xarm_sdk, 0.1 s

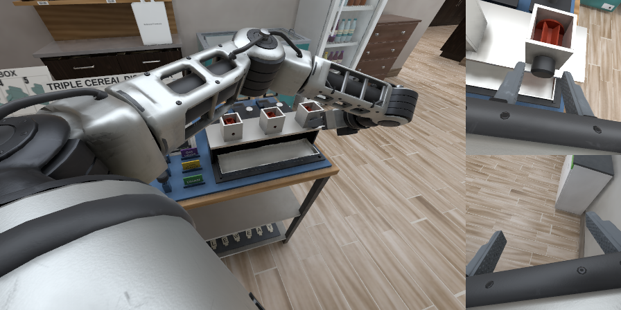R 413 -356 462, 77 -36 -53, -18 -92 36, 110. L 610 187 186, 36 64 -67, 87 -50 -1, 50. Base. Head 45 46. Camera 97 57 511, 49 49 -72, 71 -71 0
right.set_servo_cartesian([413.5, -355.6, 461.8, 146.0, -50.1, 16.3])
right.set_gripper_position(850)
left.set_servo_cartesian([610.1, 187.2, 186.1, -179.3, -47.7, 59.7])
left.set_gripper_position(383)
base.move(0.0, 0.0, 0.0)
head.move(45.0, 46.0)

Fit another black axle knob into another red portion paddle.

right.set_servo_cartesian([413.2, -355.8, 461.6, 146.0, -50.1, 16.3])
left.set_servo_cartesian([601.3, 170.4, 210.8, -183.3, -45.1, 59.8])
